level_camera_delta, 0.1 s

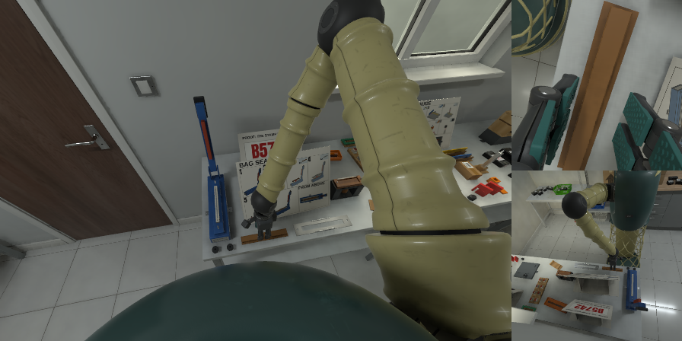R 28 785 352, 0 100 0, -19 0 98, 44. Base. Head -8 49. Camera 849, 0 76 66, 100 0 0

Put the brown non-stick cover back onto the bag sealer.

R499516498500500500494 B500500500 E499499
